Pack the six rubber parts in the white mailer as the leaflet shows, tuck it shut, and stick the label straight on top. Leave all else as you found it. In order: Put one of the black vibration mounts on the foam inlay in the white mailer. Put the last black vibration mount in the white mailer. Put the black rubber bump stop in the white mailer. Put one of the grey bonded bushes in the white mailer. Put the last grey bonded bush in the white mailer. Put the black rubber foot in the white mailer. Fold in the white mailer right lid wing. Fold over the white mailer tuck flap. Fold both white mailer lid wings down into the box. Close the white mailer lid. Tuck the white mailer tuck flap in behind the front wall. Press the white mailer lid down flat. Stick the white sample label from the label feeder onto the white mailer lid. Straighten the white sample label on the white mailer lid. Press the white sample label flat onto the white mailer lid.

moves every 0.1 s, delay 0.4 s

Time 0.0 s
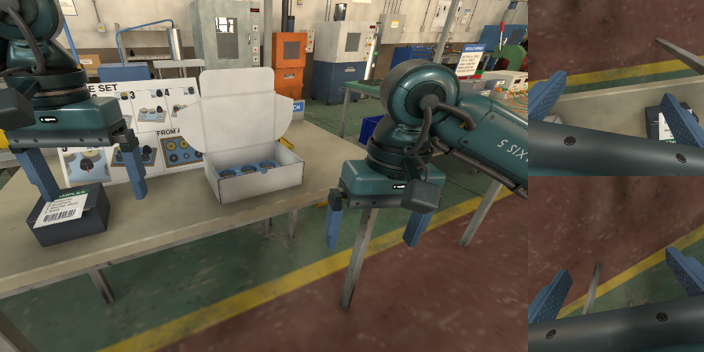C530 R541568318500600501400500496110e605545298 L443549322499600500400499495110e387527283 E498530

hold
E510500
E534501
E568502
E600503
E622504
E626504
E614503
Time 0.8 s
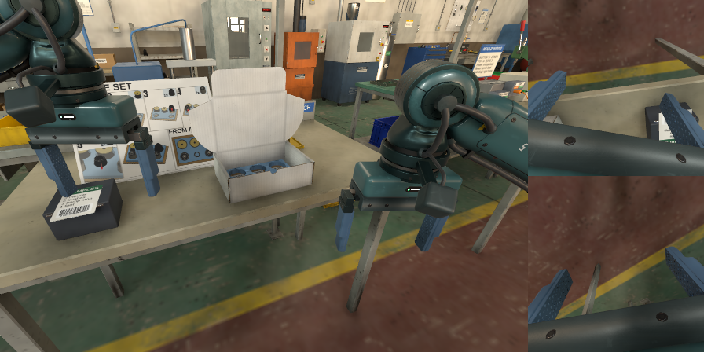C531 R555567310500600501401500512110e615545280 L459549330499600500401499511110e398527301 E507530

E585502
hold
hold
hold
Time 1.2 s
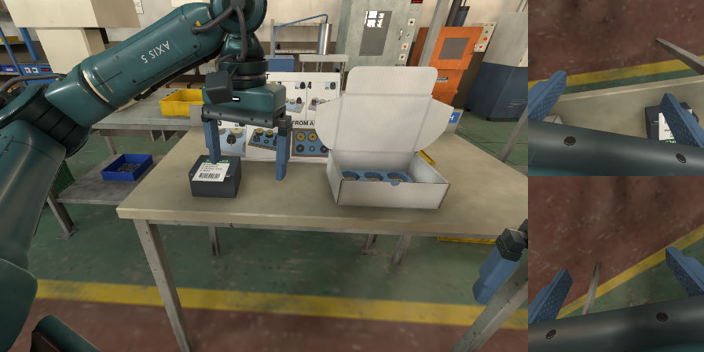C532 R587567273501600500419500559110e625545218 L513549338499600501419499558110e446527342 E536531

hold
hold
hold
hold
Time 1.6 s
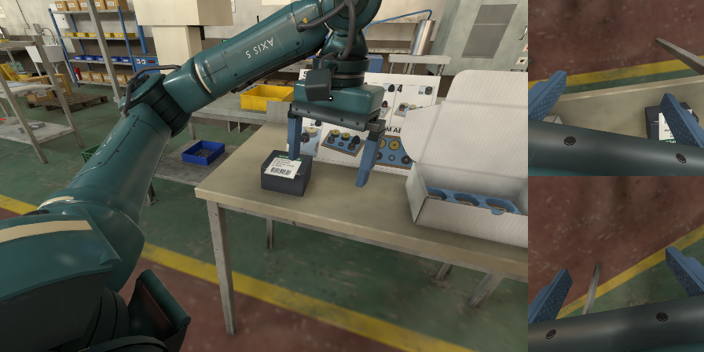C532 R592567263501600500427500568110e623545204 L526549335500600501426499568110e459527348 E543531

L502498505502499499500
L505496511505498497500e497493498
L509494516507497495500e495488497
L511492521509495493500e494486496
L512490525510495492500e494485496
L512489527511495492500e494486495
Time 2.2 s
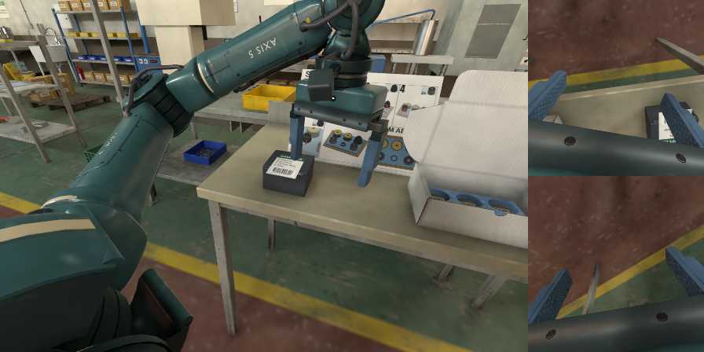C532 R592567263501600500427500568110e623545203 L527548337501600503426499567110e459525348 E543531

L513488527512494492500e496486495
L514488527512494492500
L514488527512495492500
L513488528512495492500
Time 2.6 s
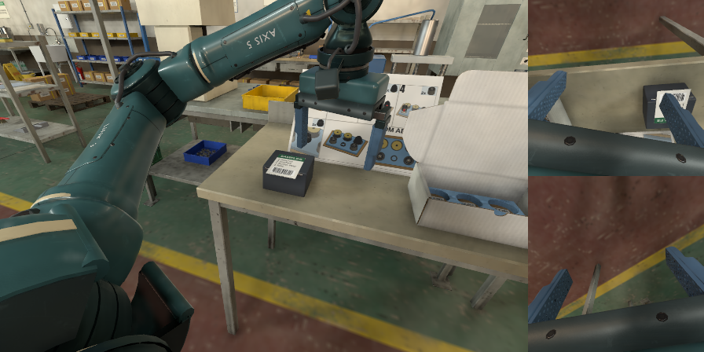C532 R592567263501600500427500568110e623545203 L531545346510598516422498562110e457520346 E543531

L513488528512495492500
L513487527512494491500
L512488525511495492500
L511489523510495493500
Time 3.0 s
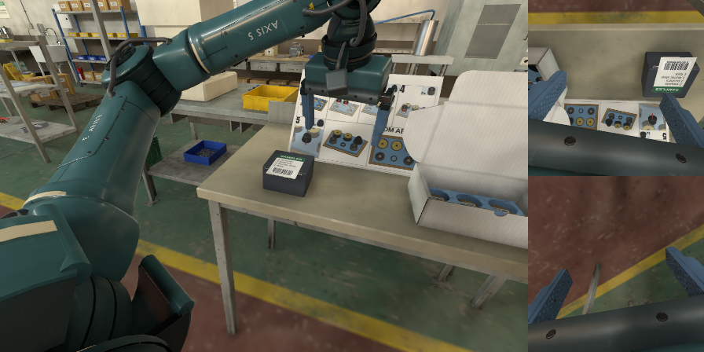C532 R592567263501600500427500568110e623545203 L537540358518592534416497555110e457517345 E543531

L509491518508496494500
L506494513506497496500
L503497507504499498500
hold
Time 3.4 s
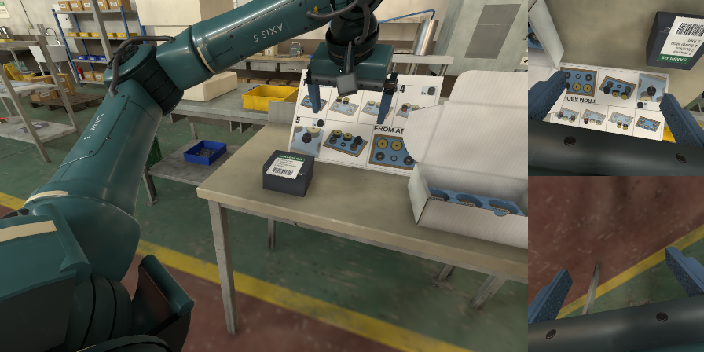C532 R592567263501600500427500568110e623545203 L542534369525583550412498548110e458517345 E543531

hold
hold
R500499500 L500498500e499496499
R500495500e500495500 L500495500e499492499
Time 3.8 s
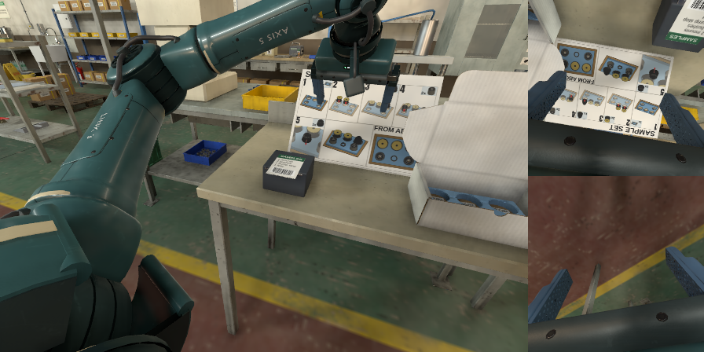C532 R592567263501600500427500568110e623545203 L545532374527577557410499544110e459517345 E543531

R500489500e500489500 L500489499e499488499
R500483500e500484500 L500483499e500483500
R500478500e500479500 L500478500e500479500
R500474500e500476501 L500474500e501476499
R500475500e500477501 L500475500e501477499
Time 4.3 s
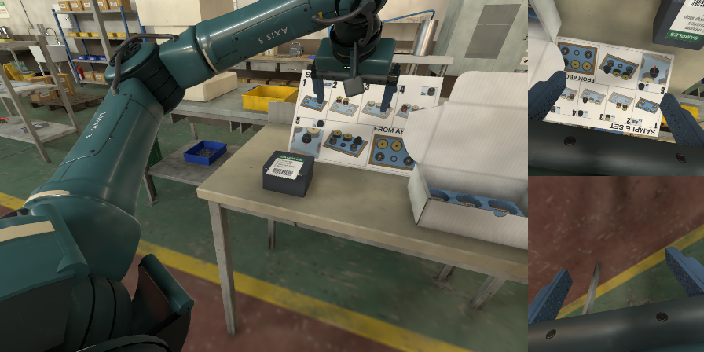C532 R592567263501600500427500568110e623544203 L545532374527578557410499545110e458515345 E543531

R500477500e500479501 L500477500e501479500
R500479500e500479500 L500479500e500479500
R500479500e500479500 L500479500e500479500
R500480500e500479500 L500480500e500479500
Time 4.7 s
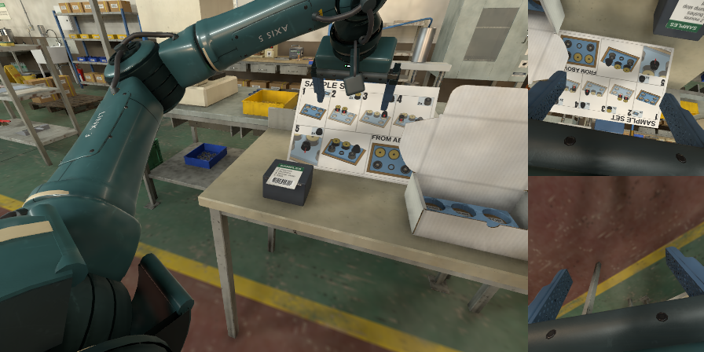C532 R592565263501600500427500568110e623544204 L545530374528577557410499545110e459515344 E543531

R499480500e500479500 L500480500e500480500
R499481500e500480500 L500481501e500480500
R500479500e500480500 L500479500e500480500
R500480500e500480500 L500480500e500480500
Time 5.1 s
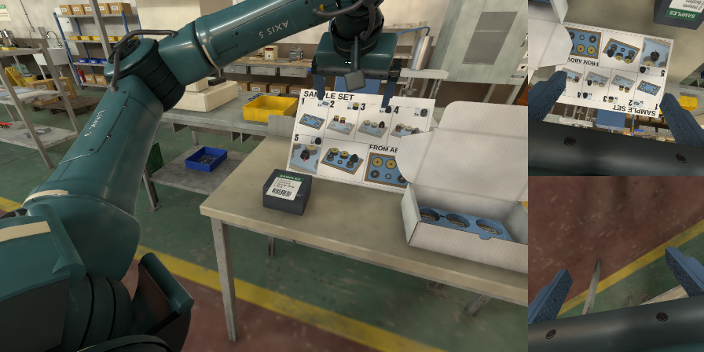C532 R592565263501600500427500568110e623543204 L545530373528577557410499545110e459514344 E543531

R500480500e500480500 L500480500e500480500
R500480500e500480500 L500480500e500480500
R500480500e500480500 L500480500e500480500
R500482500e500481500 L500481500e500481500
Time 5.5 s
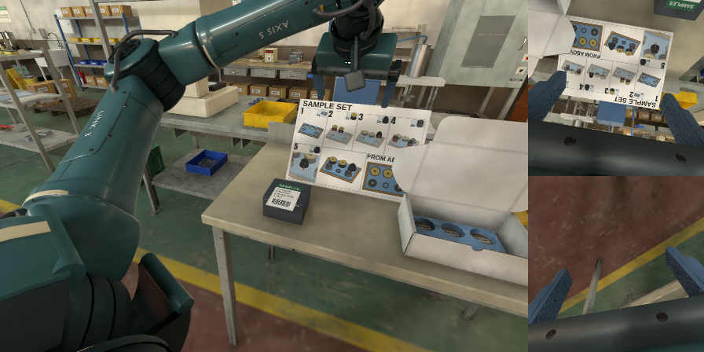C532 R592565263501600500427500568110e623544204 L545530374528577557410499545110e459515344 E543531

R500482500e500481500 L500482500e500481500
R500481500e500481500 L500482500e500481500
R500481500e500481500 L500481500e500481500
R500483500e500482499 L500483500e499482501
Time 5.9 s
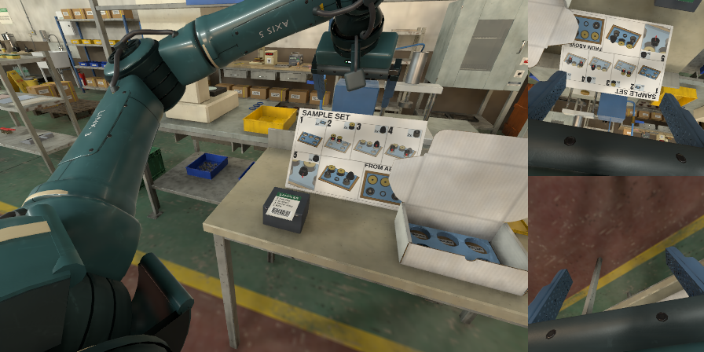C532 R592565263501600500427500568110e623543204 L545530374528577557410499545110e459514344 E543531

R500489500e500485498 L500488500e498485501
R500495500
hold
hold
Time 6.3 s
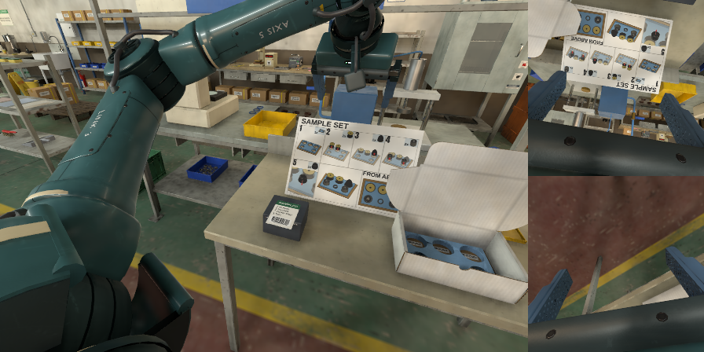C532 R592565263501600500427500568110e623543204 L545530374528577557410499545110e459514345 E543531

hold
hold
hold
B501499501
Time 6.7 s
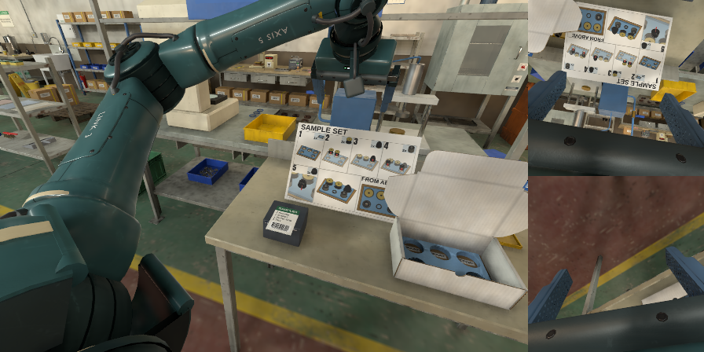C532 R592567263501600500427500568110e623545203 L545532374527578557410499545110e458516345 E543531

B503496503
B505493506
R501500500 B508490509
B510487512
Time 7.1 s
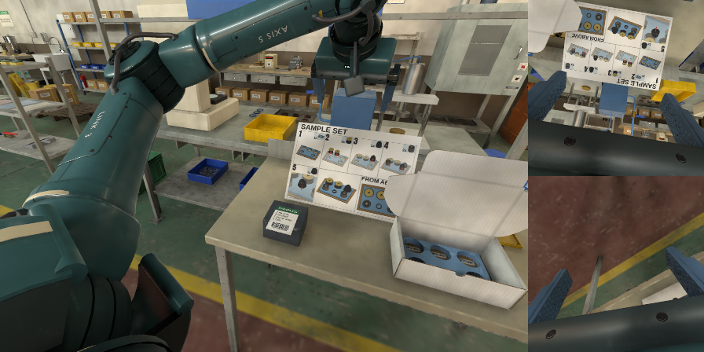C532 R592567263501600500427500568110e623545203 L545532374528577557410499545110e459516345 E543531

B513483514
B515481517
B517478519
B519476521
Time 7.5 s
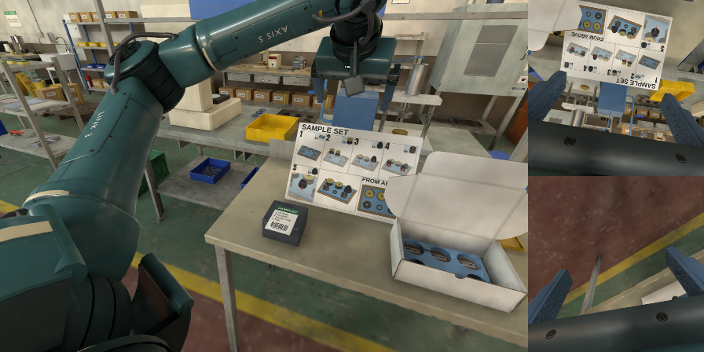C532 R592567263501600500427500568110e622545203 L545532374528577557411499545110e458516345 E543531

B521473523
B523471526
B524469528
B526467529
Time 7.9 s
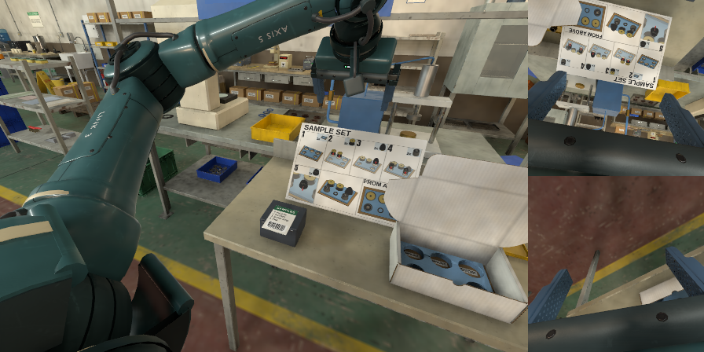C532 R592567263501600500427500568110e623545203 L545532374528577557411499545110e459516345 E543531

B527465530
B529464532
B530463533
B531462534
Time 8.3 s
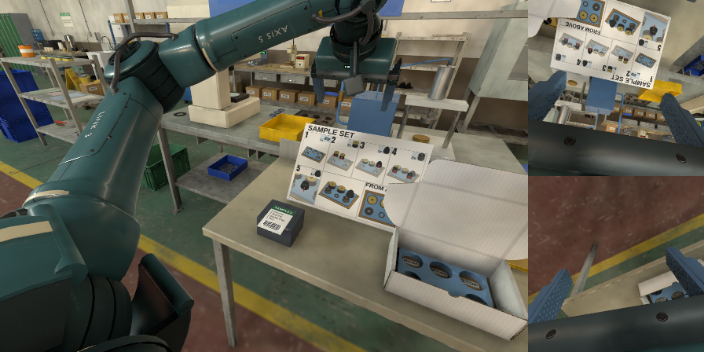C532 R592567263501600500427500568110e623545203 L545532374528577557411499545110e459516345 E543531

B531461535
B531460535
B531460535
B532460535
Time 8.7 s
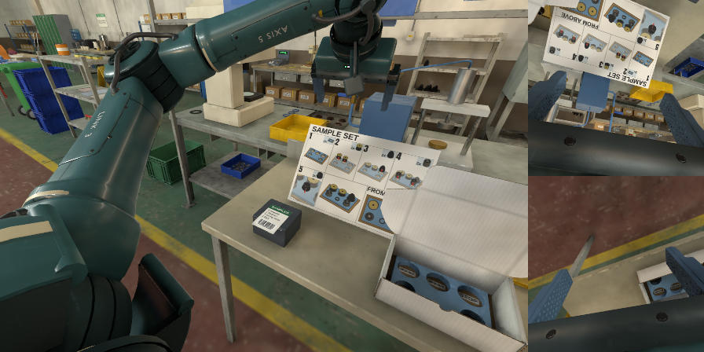C532 R592567263501600500427500568110e620545202 L545532374528577557411499545110e457516345 E543531

B532461535
B531461534
B530462534
B529463533
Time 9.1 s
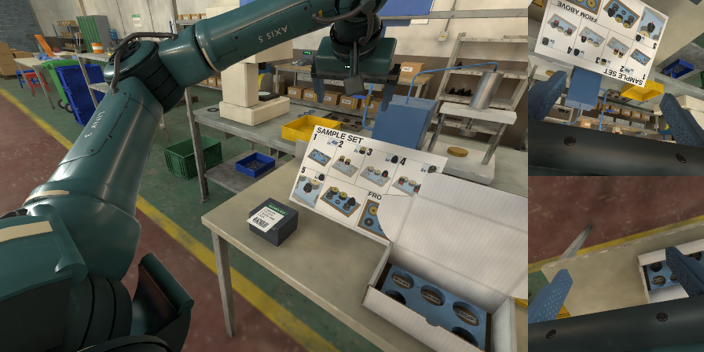C532 R592567263501600500427500568110e620545202 L545532374528577557411499545110e457516346 E543531

B528464532
B527466530
B526467529
B525469527
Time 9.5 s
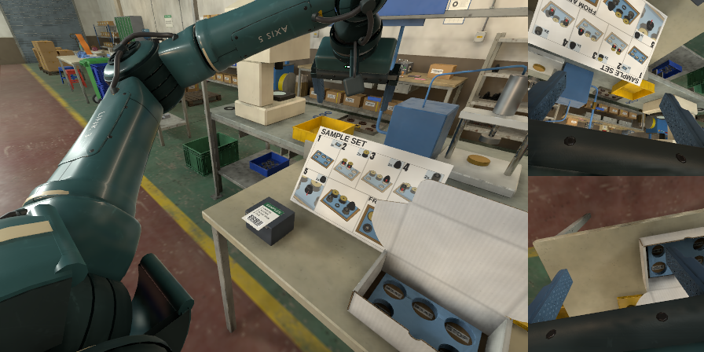C532 R592567263501600500427500568110e623545203 L545532374528577557411499545110e458516345 E543531

B523471525
B521474523
B518476521
B516479519
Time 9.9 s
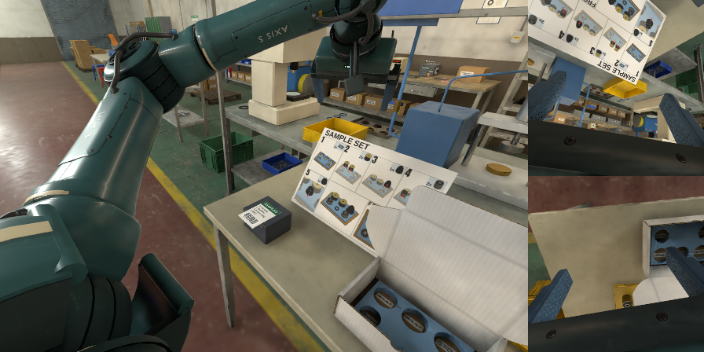C532 R592567263501600500427500568110e623545203 L545532374528577557411499545110e458516345 E543531

B514481517
B513484514
B510487511
B507490508
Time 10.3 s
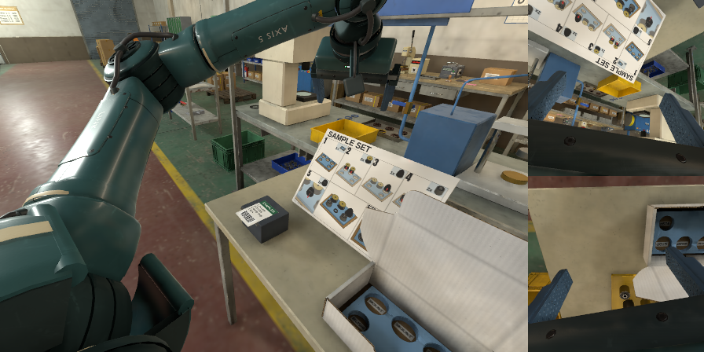C532 R592567263501600500427500568110e623545203 L545532374528577557410499545110e458516345 E543531

B505493506
hold
hold
hold
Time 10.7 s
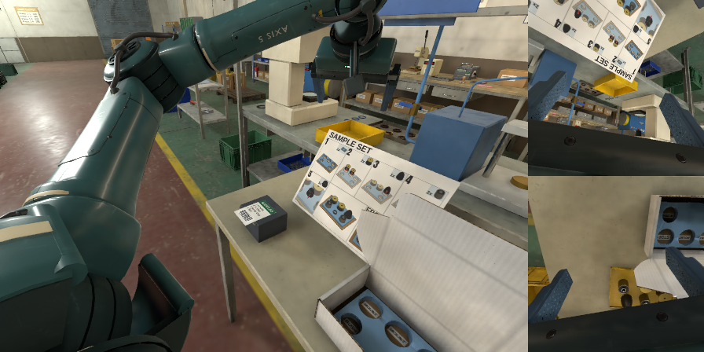C532 R592567263501600500427500568110e623545203 L545532374527578557410499545110e458516345 E543531

hold
hold
hold
hold
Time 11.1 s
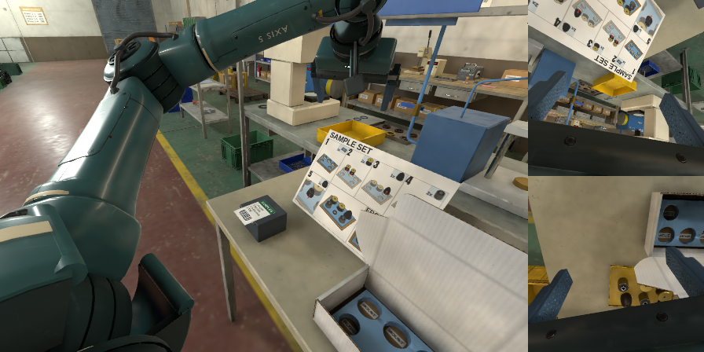C532 R592567263501600500427500568110e623545203 L545532374528577557410499545110e459516345 E543531

hold
E490504
E466513
E432526
E399538
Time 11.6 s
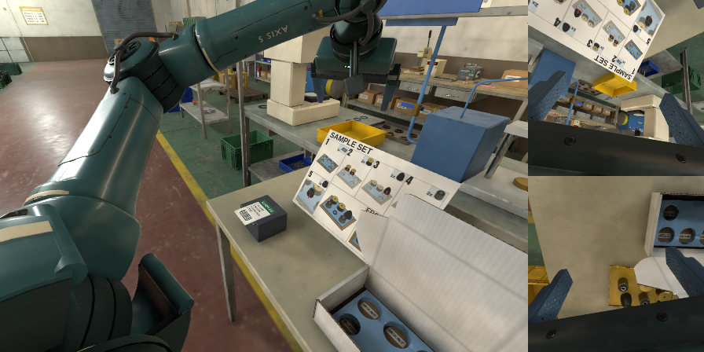C532 R592567263501600500427500568110e623545203 L545532374528577557410499545110e459516345 E543531

E377546
E372548
E385543
E414532
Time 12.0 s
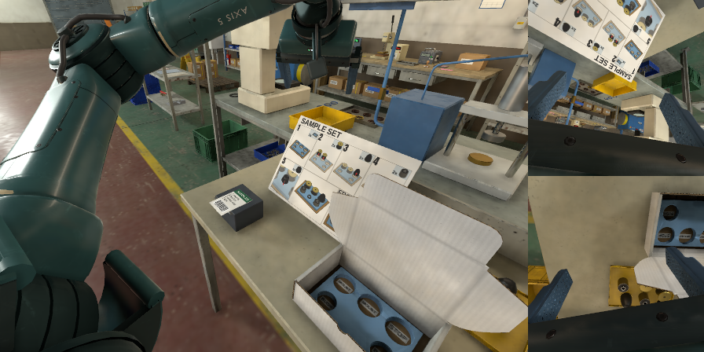C537 R582565283501600500414500550110e626543232 L512530380514577562403499524110e434514333 E530536

hold
hold
hold
hold
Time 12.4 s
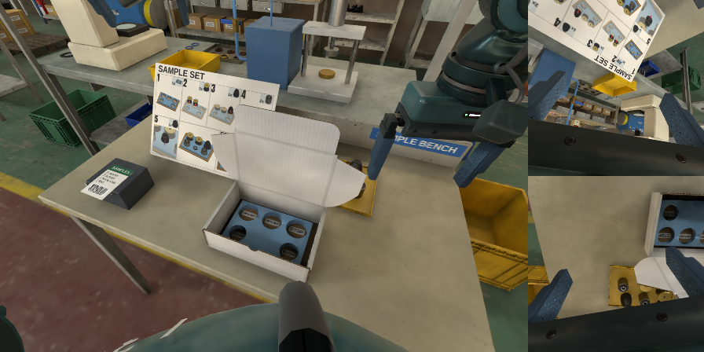C547 R547561317500600501400500503110e610539293 L438526369483577561403499474110e393510291 E502547

hold
hold
hold
B500499503
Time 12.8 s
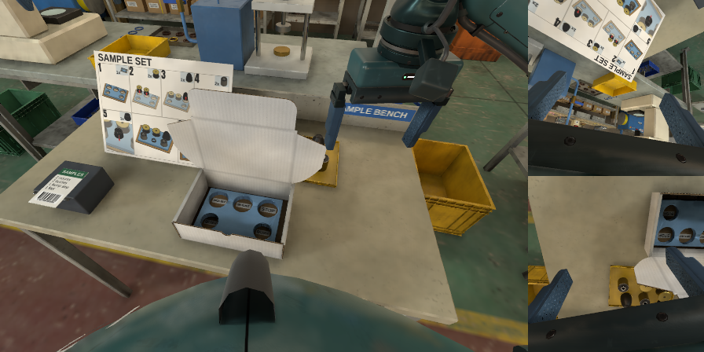C549 R540561321500600501400500495110e605539302 L428526364478577559406499467110e389510282 E497549

B502495514
B504489531
B507482549
B508478560
B509476564
B509478562
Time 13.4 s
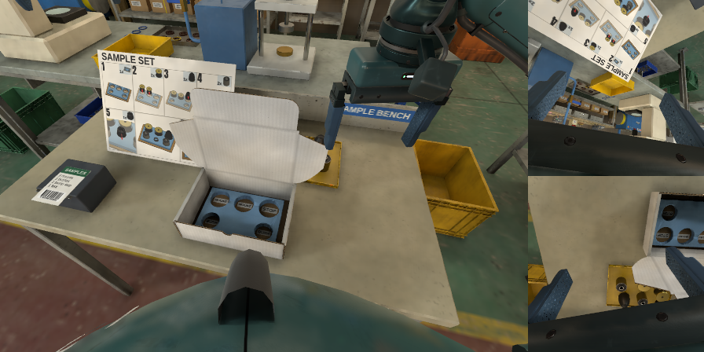C549 R540561321500600501400500495110e605539302 L428526364478577559406499467110e389510283 E497549

B508481553
B505486538
B502493519
hold
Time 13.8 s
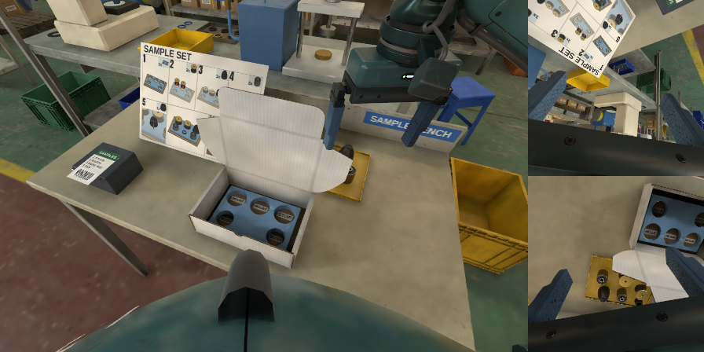C549 R540561321500600501400500495110e605539302 L428526364478577559406499467110e388510282 E497549

hold
hold
hold
hold
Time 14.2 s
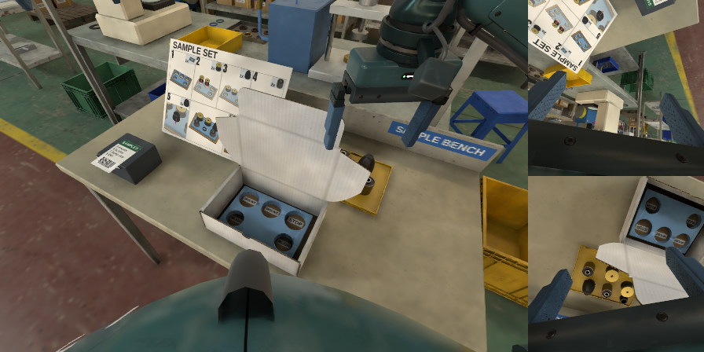C549 R540561321500600501400500495110e605539302 L428526364478577559406499467110e388510282 E497549

hold
hold
E489500
E468500
